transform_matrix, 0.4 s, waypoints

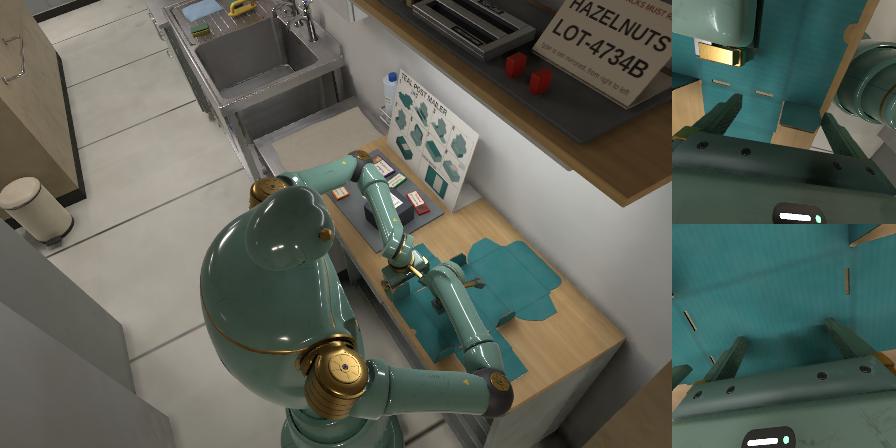R 408 -44 16, 13 1 -99, 11 -99 0, 109. L 333 70 47, 11 -2 -99, -99 -12 -10, 110. Base. Camera 72 -570 1212, 10 63 -77, 93 -34 -16
right matrix: 0.985 0.110 0.132 0.408 0.110 -0.994 0.013 -0.044 0.132 0.001 -0.991 0.016; gripper: 0.109
left matrix: 0.114 -0.988 0.107 0.333 -0.993 -0.116 -0.019 0.070 0.031 -0.104 -0.994 0.047; gripper: 0.110
base: 0.000 0.000 0.000

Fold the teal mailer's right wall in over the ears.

right matrix: 0.986 0.110 0.127 0.408 0.111 -0.994 0.005 -0.044 0.127 0.009 -0.992 0.005; gripper: 0.110
left matrix: 0.114 -0.989 0.090 0.362 -0.993 -0.117 -0.022 0.073 0.032 -0.087 -0.996 0.070
